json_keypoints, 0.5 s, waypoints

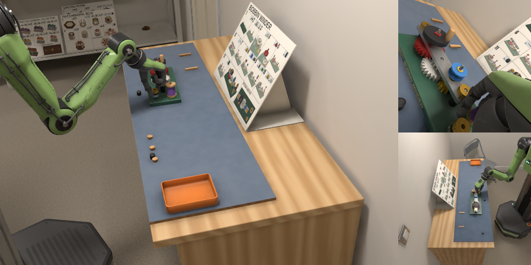R 520 -124 63, 0 -3 -100, 99 16 0, 14, tips 7 27 124, 24 66 126, 7 45 69, -10 41 62. Base. Camera -99 -1353 780, 45 70 -55, 82 -57 -6
{"arm": {"points": [519.3, -120.7, 183.0, 503.0, -126.3, 63.1, 536.2, -121.0, 63.0], "thumb": [7.3, 27.1, 124.4], "index": [23.6, 66.5, 125.5], "middle": [6.8, 45.0, 69.0], "ring": [-10.3, 41.4, 61.6]}, "base": [0.0, 0.0, 0.000]}

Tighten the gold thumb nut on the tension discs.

{"arm": {"points": [519.3, -120.7, 183.0, 509.7, -125.3, 63.0, 529.5, -122.2, 63.0], "thumb": [8.7, 41.8, 122.6], "index": [24.1, 51.0, 122.6], "middle": [6.8, 44.9, 69.0], "ring": [-10.3, 41.3, 61.7]}}
